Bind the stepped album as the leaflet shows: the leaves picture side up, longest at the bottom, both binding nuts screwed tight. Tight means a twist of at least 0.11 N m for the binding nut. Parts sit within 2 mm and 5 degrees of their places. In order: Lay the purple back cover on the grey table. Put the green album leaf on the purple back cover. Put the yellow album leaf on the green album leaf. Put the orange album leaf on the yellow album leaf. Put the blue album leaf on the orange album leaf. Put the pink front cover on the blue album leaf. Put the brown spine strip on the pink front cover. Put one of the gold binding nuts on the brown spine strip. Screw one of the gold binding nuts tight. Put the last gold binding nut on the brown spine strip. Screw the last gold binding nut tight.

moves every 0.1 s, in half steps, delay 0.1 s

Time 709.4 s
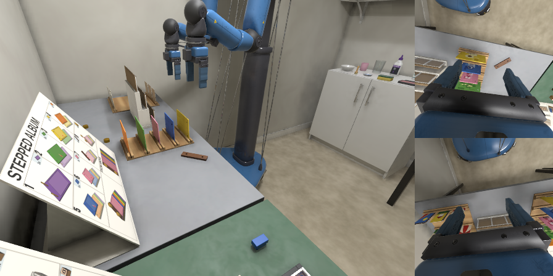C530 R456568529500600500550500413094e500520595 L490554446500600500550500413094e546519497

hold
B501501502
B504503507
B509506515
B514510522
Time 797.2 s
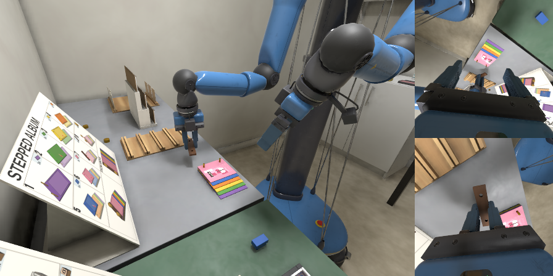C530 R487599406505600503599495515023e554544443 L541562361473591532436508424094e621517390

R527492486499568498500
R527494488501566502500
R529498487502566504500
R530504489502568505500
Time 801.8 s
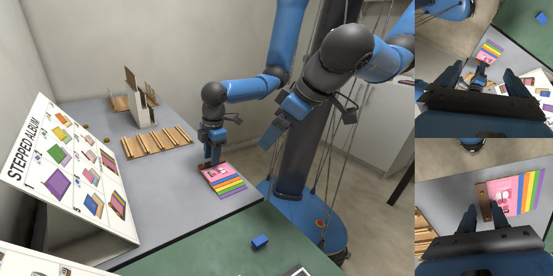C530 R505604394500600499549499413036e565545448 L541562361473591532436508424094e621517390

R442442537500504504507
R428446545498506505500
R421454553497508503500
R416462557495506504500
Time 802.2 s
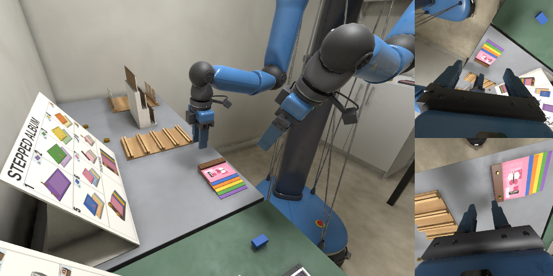C530 R493592402497600498547500411036e561545446 L541562361473591532436508424094e621517390

R417470559496506506500
R427476557499504507500
R441478550501500508500
R459484536
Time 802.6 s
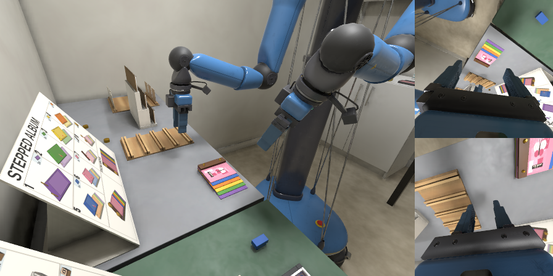C530 R475585414493600495543498410043e552544444 L541562361473591532436508424094e621517390

R477492523
R490496511
hold
hold
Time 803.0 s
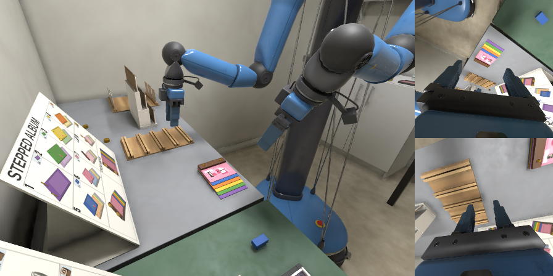C530 R469582420491600496543500410043e548543444 L541562361473591532436508424094e621517390

hold
B502497500
B507488500
B515476500
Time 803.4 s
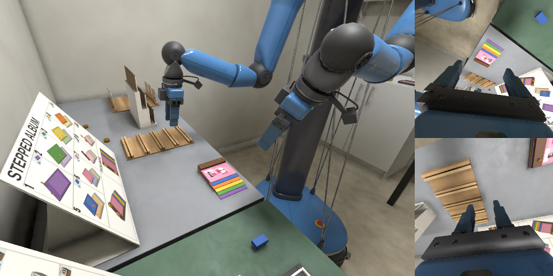C530 R468582420491599496543500410043e548543444 L541562361472591532436508424094e620517390

R492506497500500500500 B522465500
B527456499
B529451499
B530451499
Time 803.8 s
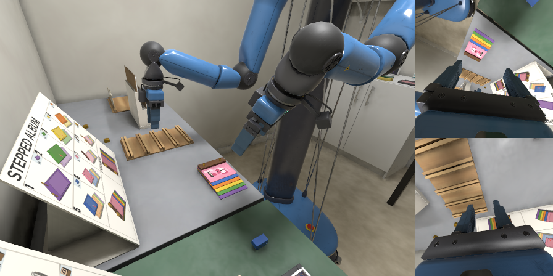C530 R450582413490599496543500410043e533543438 L522562354472591532436508424094e604517384

B528455500
B523462500
B517472500
B510484500
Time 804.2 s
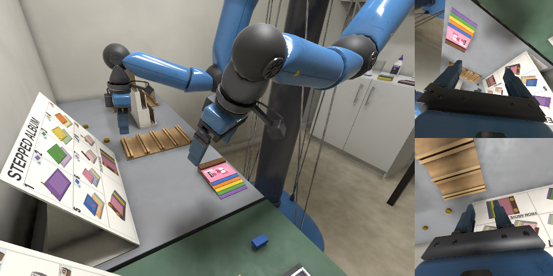C530 R428583405491600496543500410043e510543430 L500563346473591533436508424094e582517376

hold
hold
hold
hold
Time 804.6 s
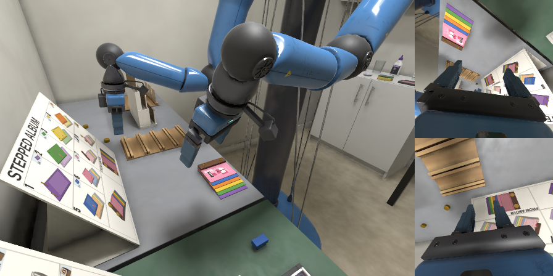C530 R426582404490599496543500410043e506543428 L499562345473591532436508424094e578517374

R497502499
hold
hold
hold
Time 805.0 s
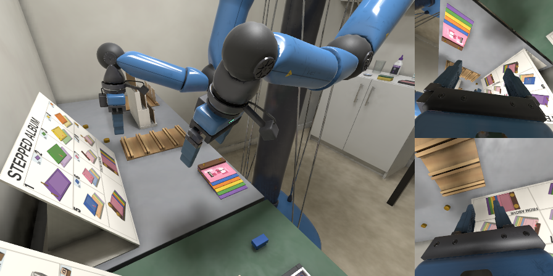C530 R426583404491599496543500410043e506543429 L498562345473591532436508424094e578517374

hold
hold
R493504510504498498500
R484512523505498498500
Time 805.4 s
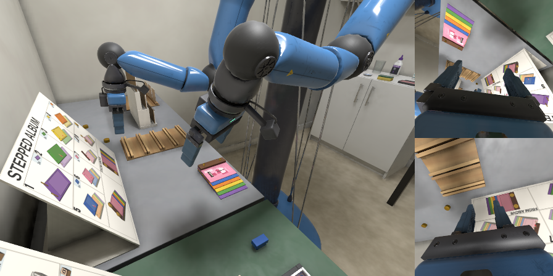C530 R426582404490599496543501410043e506543428 L499562345473591532436508424094e578517374

R470520542508494492500
R461526559509488490500
R448530571508482488500
R440536577504478489500
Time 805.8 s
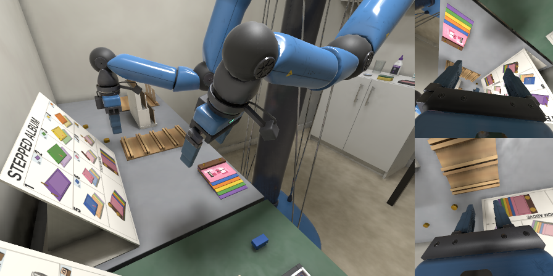C530 R419587415497600501550503413043e500542429 L498562345473591532436508424094e578517374

R433540576499476494500
R432544568497476497500
R439542554498480501500
R448538541497484503500
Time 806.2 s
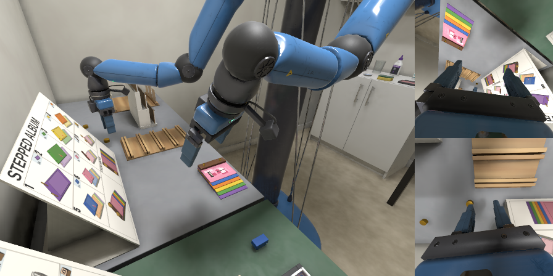C530 R404597430502600501564499423043e485536432 L498562345473591532436508424094e578517374

R463526525499488503500
R478514514501492502500
R491506504
hold
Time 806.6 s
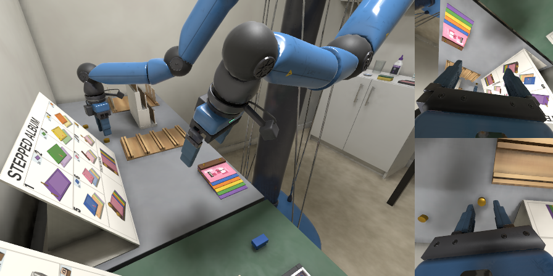C530 R397602435501600500570499429043e476531434 L498562345473591532436508424094e578517374

R500500500
hold
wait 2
R500508500
R498520501
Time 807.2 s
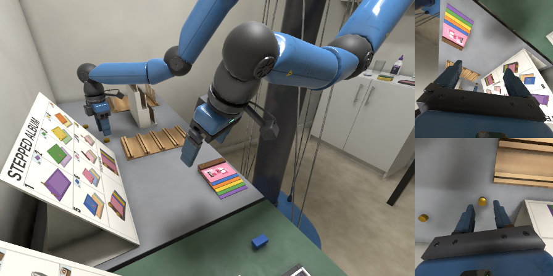C530 R397602435501600500570500429043e476531434 L499562345473591532436508424094e578517374

R495534504498502501500
R495542504
R496534502
R498524501
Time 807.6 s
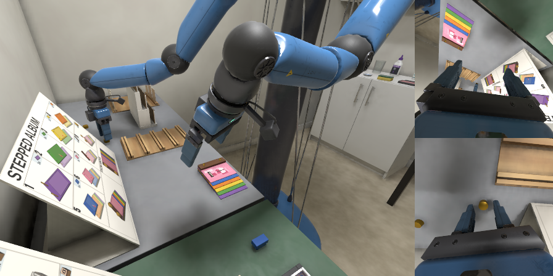C530 R396609436500600499569499428043e473529435 L499562345473591532436508424094e578517374

R500512500501500502500
hold
hold
R500498500500500500466
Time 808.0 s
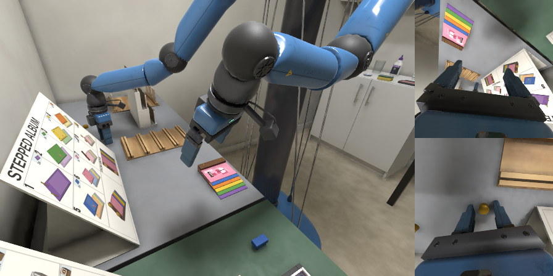C530 R396613436500600500569500428043e472529435 L498562345473591532436508424094e578517374

hold
hold
hold
hold
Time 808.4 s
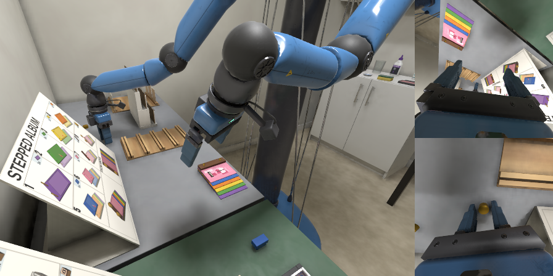C530 R396613436500600500569500428027e472528435 L498562345473591532436508424094e578517374

hold
hold
hold
R499492503
R500482500500498500500
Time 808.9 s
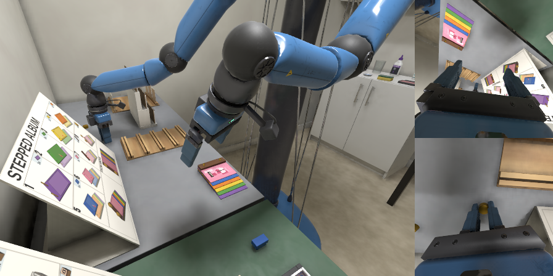C530 R396613436500600500569500428022e472528435 L499562345473591532436508424094e578517374

R505466496502492499500
R509450490502486499500
R514434483502476499500
R519422474500466500500
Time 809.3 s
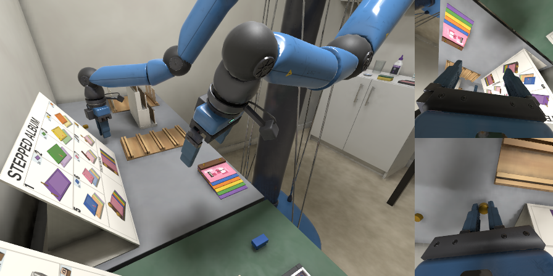C530 R397604434500600501575501434022e475531434 L498562345473591532436508424094e578517374

R525418463498456505500
R529416457498448510500
R531416451499444512500
R534416448499444513500
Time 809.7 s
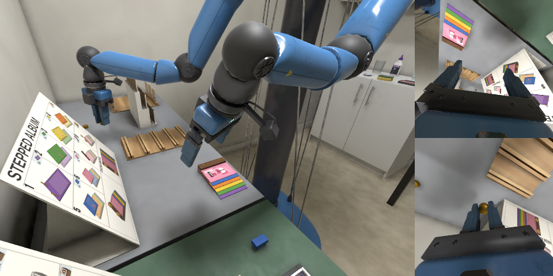C530 R403585426494600499593505464022e484536432 L498562345473591532436508424094e578517374

R533418446502444514500
R534422448504444514500
R528434455505450511500
R522446462504460509500
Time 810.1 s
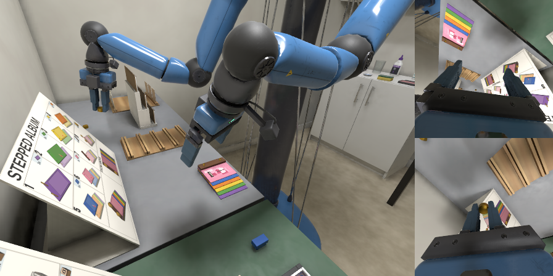C530 R410568415484599497599516505022e492539429 L499562345473591532436508424094e578517374

R514462472503472507500
R510476483502482504500
hold
R501496497500498500500
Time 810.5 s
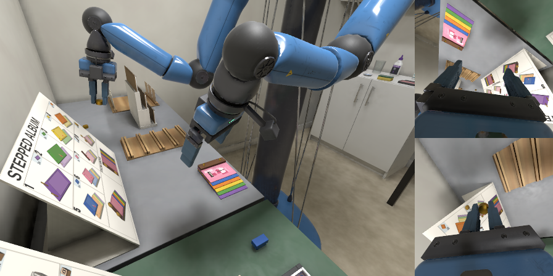C530 R413560410480598495595520523022e494540427 L499562345473591532436508424094e578517374

hold
hold
hold
B499495494
B496488485
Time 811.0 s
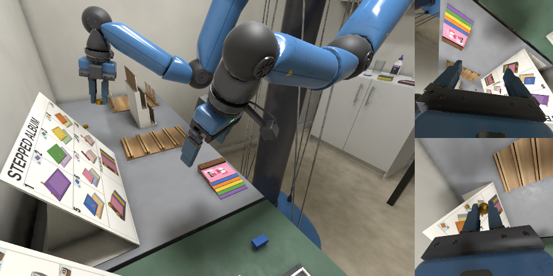C530 R413560410480598496595520524022e494540427 L498562345473591532436508424094e578517374

B493481475
B490474465
B488468457
B486465453
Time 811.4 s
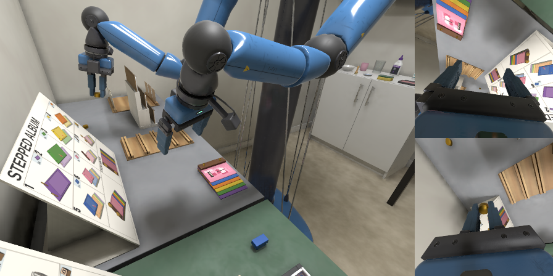C530 R402560430480598498597520515022e486540438 L482562358475590535429508430094e566517379

B485463450
R503498501 B485463450
B486465452
B487468456
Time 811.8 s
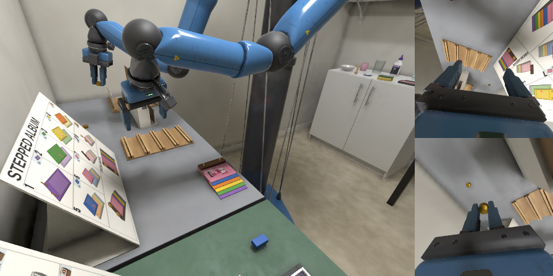C530 R387560467480598500598520500022e471540462 L455562385481591538419508441094e542517392

B489472462
B492479471
B495486482
B498494492
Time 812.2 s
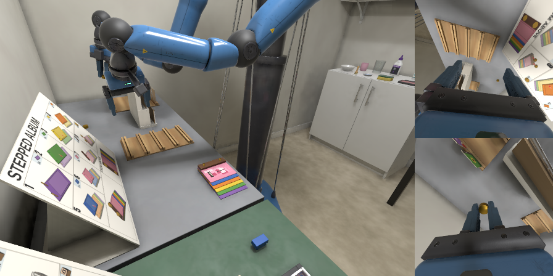C530 R380561495480598502597520490022e463540482 L439562405486591539414508450094e525517404

hold
hold
hold
hold
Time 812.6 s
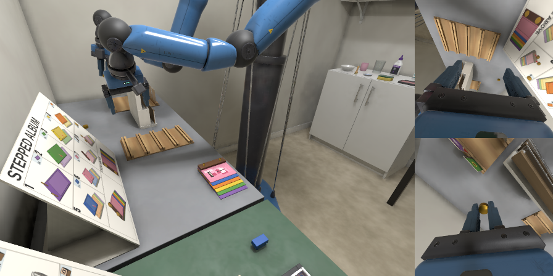C530 R381560495480598503597520489022e462540484 L439562405486591540413508451094e523517405

hold
hold
hold
hold
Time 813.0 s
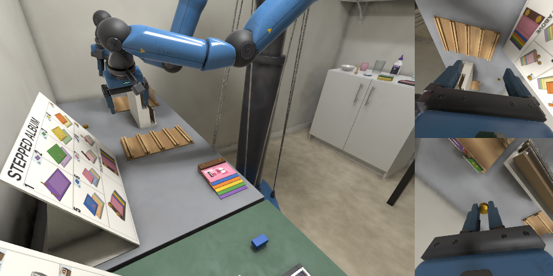C530 R380561496480598502597520489022e462540484 L438562406486591540413508451094e523517405

R502500486502496499500 L512504492503496497500
R503502472504490498500 L525512487505492491500
R507506451507480497500 L543524479508484483500
R511510432509472496500 L561532471513478479500
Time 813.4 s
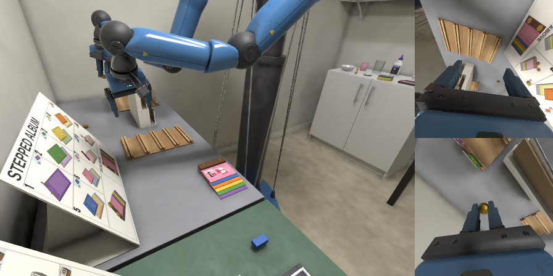C530 R381561492481598504598520495022e463540483 L442564404488590542416513447094e524518405

R518512413511464495500 L580540462517470475500
R526514401513458494500 L591544457522464471460
R536518399514452492500 L594544456524460470460
R542522402514448492500 L592542457525458472460
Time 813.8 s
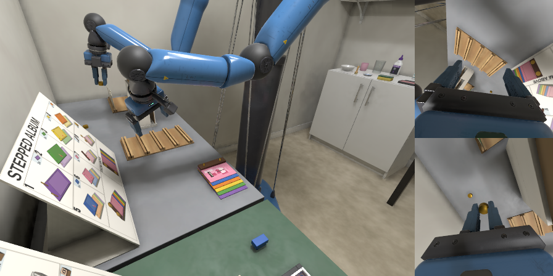C530 R386564472483598508596514526022e466541477 L460573396494585552436537432093e534525400

R547526409512446492500 L591540457524456474460
R557532416511444491500 L589540458521454478460
R564534421509442490500 L589540458519452478460
R570534425509440490500 L591542457518452481460
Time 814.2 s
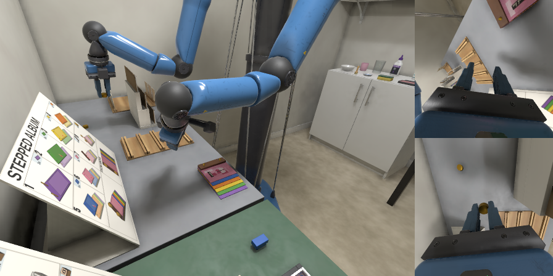C530 R397571452486598511577504564022e473543472 L480582386489576564471559424037e548532397

R576536429507438490500 L591544457514454483470
R580536434506438489500 L590546460510456483500
R584534438506438489500 L588548465507456482500
R586532442505438491500 L585550469507458482500
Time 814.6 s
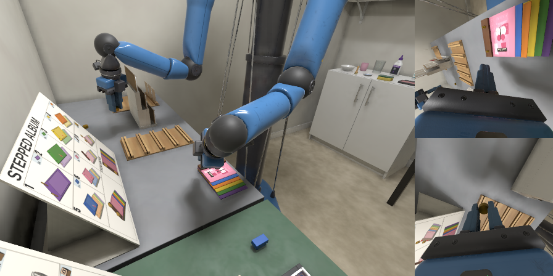C530 R414579436488599512539494592022e483545473 L500592377476572565507568427000e564539399

R589530443503440492500 L575550476506464484500
R591528444502440490500 L563550483506472489500
R592526446503440492500 L545544489503480492500
R593524448503442492500 L525534493502488495500
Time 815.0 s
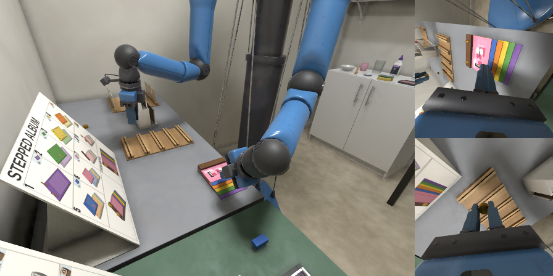C530 R434585424489599510492489599022e491545477 L516603372467572561532570436000e574542403

R595522447501442493500 L510524498
R595520447501442493500 L502516499499498498500
R595518449501444493500
R597518448499444492500
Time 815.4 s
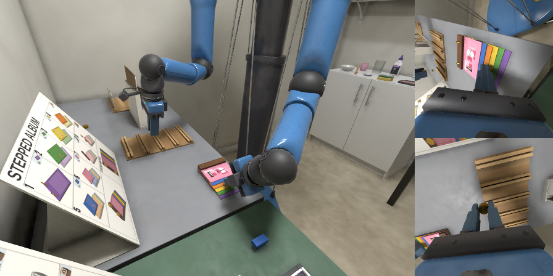C530 R455590413489599508450488586022e494545480 L518608372466572560536569438000e575542403

R597518448499444492500
R597518448499444492500
R596518451498446490500
R593518454498448490500
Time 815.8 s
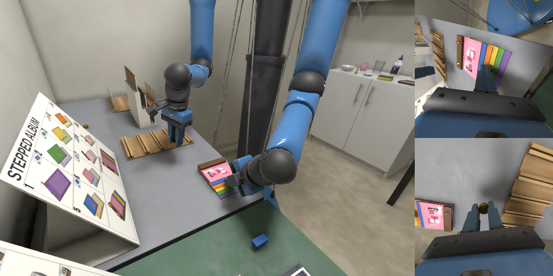C530 R477594402491600503418491556022e494545479 L518608372466572560536569437000e575542403

R584514458498454490500
R572510466500462489500
R557508475499472492500
R541506484498480495500
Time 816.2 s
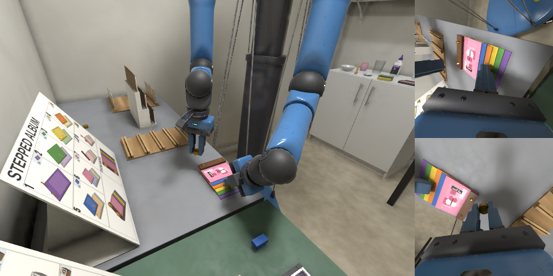C530 R494597394497600501404497526022e494545473 L518608372466572560536569437000e575542403

R526504489498486496500
R515502493500492496500
R507500497
R502498499500500500500
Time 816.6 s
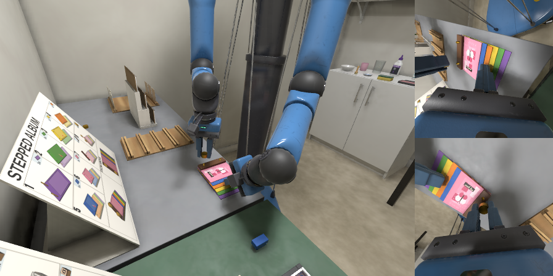C530 R499598392500600501402500517022e495545471 L518608372466572560536569437000e575542403

hold
hold
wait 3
L500502500
L500508500
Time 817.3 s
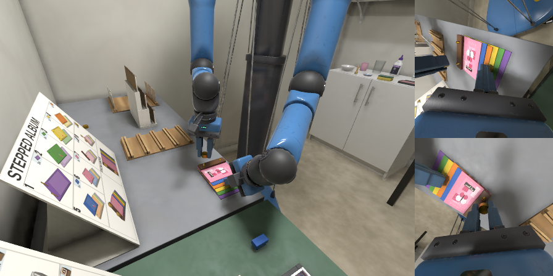C530 R499598392500600500402500517022e495545471 L518608372466572560536569437000e575542403

L500512500
L500512500
L500510500
L502512499
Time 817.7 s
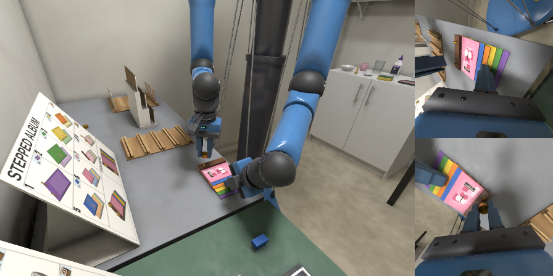C530 R499598392500600500402500517022e495545471 L518610372466572560536569437000e574542402

L502512499
hold
hold
R499504494 L500512500
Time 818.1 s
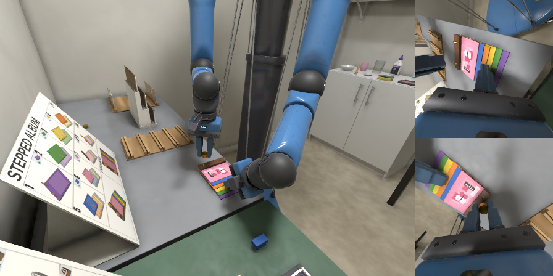C530 R499598392500600500402500518022e495545471 L518610372465571561535570438000e574542402

R498508490
R497510488
R495510489
R496510491
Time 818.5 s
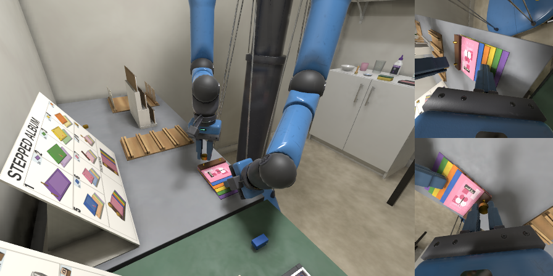C530 R499600390500600500402500518022e495545470 L518610372465571561535570438000e574542402

R500512496
R501516497
R499520498
R499518498
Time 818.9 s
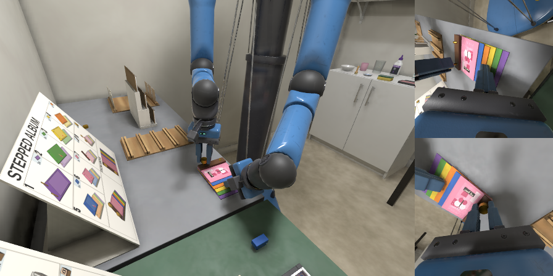C530 R499603390500600500402500518022e495545469 L518610372465571561535570438000e574542402

R499514498
R499510498
hold
hold
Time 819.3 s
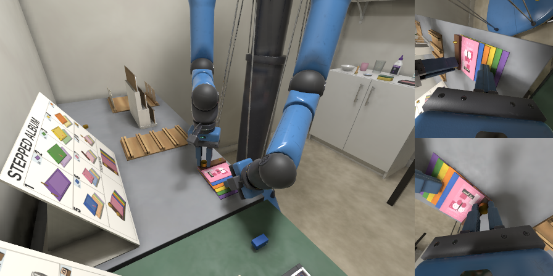C530 R499606390500600500402500518022e495545469 L518610372465571561535570438000e574542402

R499502498500530500500
R500502500500562500500
R500502500500588500500
R500502500500606500500
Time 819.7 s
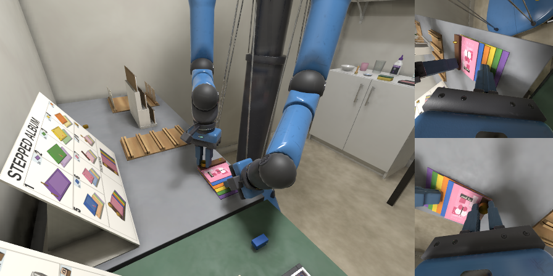C530 R499606390500600500412500547022e495545469 L518610371465571561535570438000e574542402

R500502500500614500500
R500502500500616500500
R499502498502618499500
R500502500499616498500
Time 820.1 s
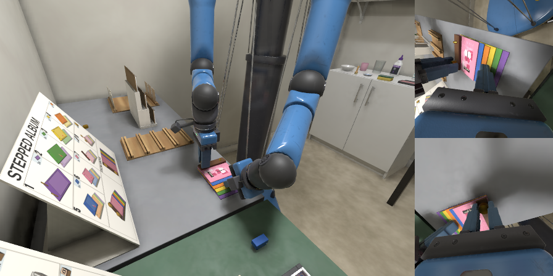C530 R499606390500600500479500598022e495545469 L518610371465571561535570438000e574542402

R500502500500616500500
R500502500502616499500
R500502500502616499500
R500502500502616499500
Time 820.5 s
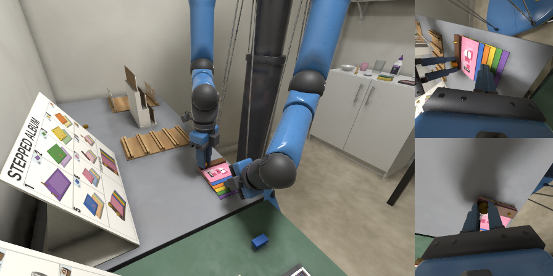C530 R499606390500600500563500578022e495545469 L518610371465571561535570438000e574542402

R500502500502616499500
R500502500499616498500
R500502500499616498500
R500502500501616497500
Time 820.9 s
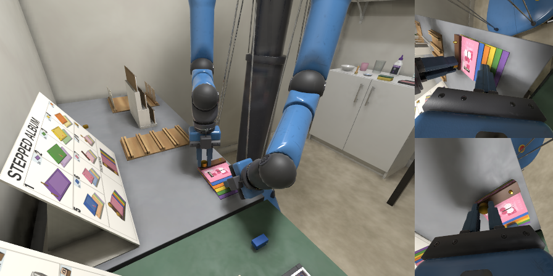C530 R499606389500600499600500500022e495545470 L518610371465571561535570438000e574542402

R500502500501616497500
R500500500501616497500
R500500500501616497500
R500500500500618500500
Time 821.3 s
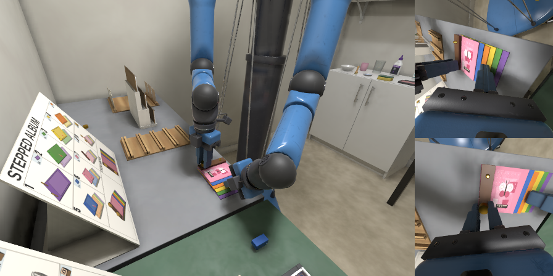C530 R499606390500600499564500423022e495545469 L518610371465571561535570438000e574542402

R500500500500618500500
R500500500499616498500
R500500500499616498500
R500500500500616500500
